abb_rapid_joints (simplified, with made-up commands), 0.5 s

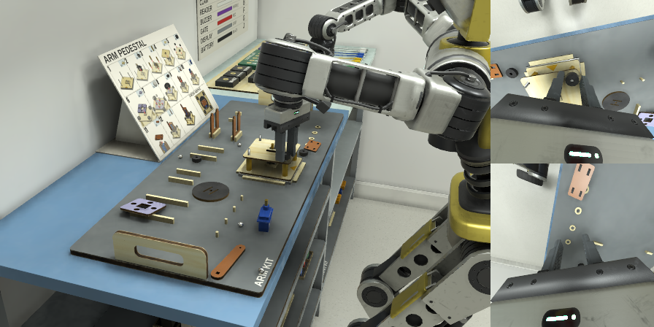R joints 122 57 -125 119 -78 76 -67, 382 -243 104, 0 0 -100, 84 54 0, 38. L joints 105 25 -108 109 -80 75 60, 383 60 82, 0 0 -100, 36 93 0, 31. Torso joints 361. Base. Camera 97 1110 588, 31 -84 -44, -94 -35 1
T_ROB_R: MoveAbsJ [122.4,56.6,-125.1,118.7,-78.1,75.8,-67.2], v10, fine, tool0;
T_ROB_R: g_MoveTo 37.7;
T_ROB_L: MoveAbsJ [105.2,25.2,-107.9,109.4,-80.4,75.2,59.6], v10, fine, tool0;
T_ROB_L: g_MoveTo 30.9;
Set_torso [360.9];
Set_base [0.0,0.0,0.0];

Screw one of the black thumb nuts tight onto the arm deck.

T_ROB_R: MoveAbsJ [122.5,56.6,-125.1,118.7,-78.0,76.0,-67.2], v10, fine, tool0;
T_ROB_L: MoveAbsJ [109.0,24.2,-112.0,109.4,-77.4,71.5,127.8], v40, fine, tool0;
Set_torso [359.7];
Set_base [-0.1,0.0,0.0];
